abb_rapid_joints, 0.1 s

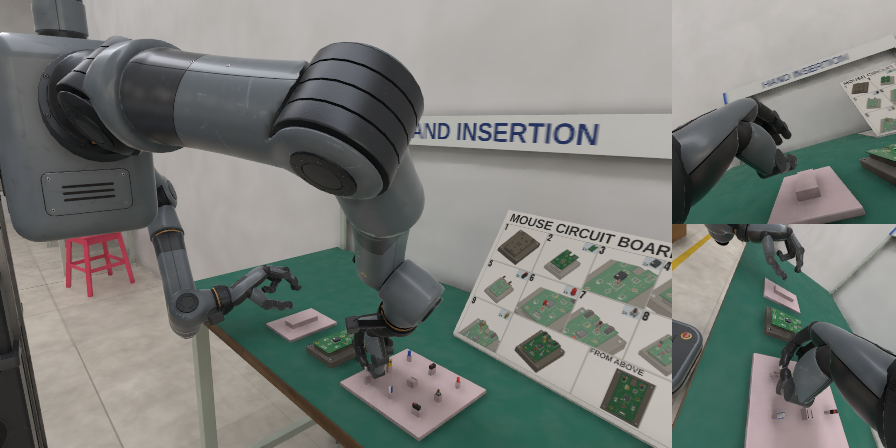R joints 44 82 -82 115 109 -22 -53, 429 -233 32, -1 5 -100, 33 94 5, 0, tips 17 38 108, 25 54 109, 6 44 70, -13 40 63. L joints 32 39 -106 94 -67 -95 148, 425 48 76, 84 -24 -49, -54 -21 -82, 26, tips 17 -26 124, 25 -68 125, 6 -68 124, -13 -41 66. Torso joints 736. Base. Camera -1 -754 460, 55 80 -24, 82 -57 0
T_ROB_R: MoveAbsJ [44.0,81.8,-81.9,115.0,108.6,-22.2,-53.3], vmax, fine, tool0;
T_ROB_R: g_MoveTo 0.0;
T_ROB_R: Set_thumb [16.7,38.0,107.9];
T_ROB_R: Set_index [24.6,54.4,108.7];
T_ROB_R: Set_middle [5.6,44.0,70.2];
T_ROB_R: Set_ring [-13.2,40.5,63.0];
T_ROB_L: MoveAbsJ [32.2,39.1,-105.5,93.5,-67.5,-94.5,148.4], vmax, fine, tool0;
T_ROB_L: g_MoveTo 25.6;
T_ROB_L: Set_thumb [16.8,-25.8,123.6];
T_ROB_L: Set_index [25.4,-67.8,124.9];
T_ROB_L: Set_middle [5.6,-68.0,124.4];
T_ROB_L: Set_ring [-13.1,-40.5,66.3];
Set_torso [735.7];
Set_base [0.0,0.0,0.0];

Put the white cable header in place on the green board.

T_ROB_R: MoveAbsJ [44.2,82.0,-81.8,115.3,108.6,-22.3,-53.0], vmax, fine, tool0;
T_ROB_R: Set_thumb [17.2,40.3,107.3];
T_ROB_R: Set_index [24.6,52.6,107.7];
T_ROB_R: Set_middle [5.6,44.0,70.7];
T_ROB_R: Set_ring [-13.2,41.4,62.1];
T_ROB_L: g_MoveTo 25.5;
T_ROB_L: Set_thumb [16.8,-25.6,123.6];
T_ROB_L: Set_index [25.5,-67.7,124.9];
T_ROB_L: Set_middle [5.6,-68.4,124.6];
T_ROB_L: Set_ring [-13.2,-40.5,66.3];
Set_base [0.1,0.0,0.0];
